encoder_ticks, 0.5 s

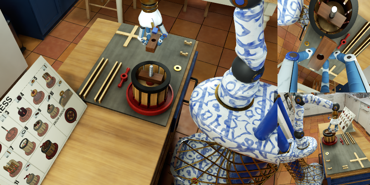R joints -45 16 -59 102 13 75 -17, 442 -27 244, -9 0 -100, 100 1 -9, 30, tips 0 -32 147, 12 14 142, -12 14 142. Torso joints 594. Base. Camera 205 748 938, 22 -58 -79, -94 -35 0
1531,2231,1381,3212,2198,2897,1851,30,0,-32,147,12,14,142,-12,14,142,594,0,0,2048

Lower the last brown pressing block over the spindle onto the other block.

1374,2205,1400,3230,2197,2923,2024,15,0,-13,140,6,3,138,-6,2,138,595,0,0,2048
